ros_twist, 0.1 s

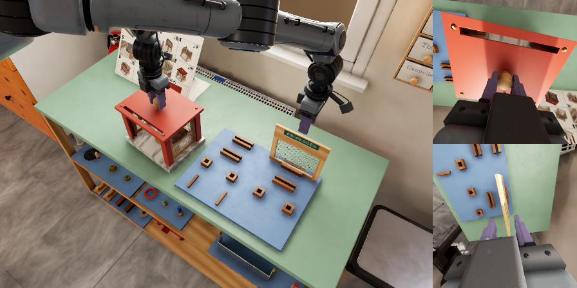R 505 -590 263, 0 0 -100, 100 -2 0, 41. L 366 -116 217, 0 0 -100, 11 99 0, 31. Base. Camera -177 -714 978, 52 34 -79, 55 -84 0

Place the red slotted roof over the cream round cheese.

right_twist: {linear: {x: 0.000, y: 0.000, z: 0.000}, angular: {x: 0.00, y: 0.00, z: 0.00}}
right_gripper: {position: 0.041}
left_twist: {linear: {x: -0.001, y: -0.001, z: -0.016}, angular: {x: 0.00, y: 0.00, z: 0.00}}
left_gripper: {position: 0.000}
cmd_vel: {linear: {x: 0.000, y: 0.000}, angular: {z: 0.00}}
